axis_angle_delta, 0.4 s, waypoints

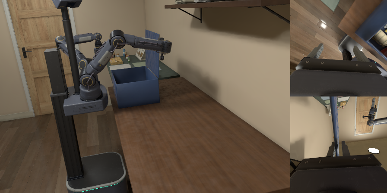R 578 -101 451, 3 100 -1, -100 3 5, 19. L 186 466 261, 1 0 -100, 50 -87 0, 100. Base. Camera 88 -1906 711, 19 92 -33, 97 -23 -8

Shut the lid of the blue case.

right position: -1.1 0.0 0.0; rotation: 0.15 -0.99 -0.03 2.3; gripper: 1.4
left position: 0.0 0.0 0.0
base: 0.0 0.0 0.0
